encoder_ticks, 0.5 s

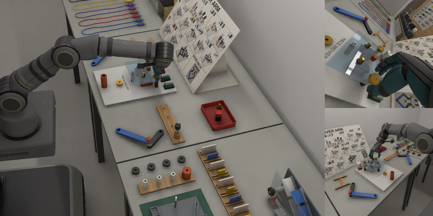R joints -1 44 -11 53 45 86 -95, 574 66 66, 0 0 -100, 10 99 0, 35, tips 12 15 104, 18 63 105, 3 63 105. Torso joints 346. Camera 353 -1159 1134, 14 69 -71, 99 -16 4
2038,2547,1923,2649,2559,3030,962,35,12,15,104,18,63,105,3,63,105,346

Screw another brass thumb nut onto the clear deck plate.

2038,2547,1923,2649,2559,3030,962,20,13,22,104,18,56,105,3,54,105,346
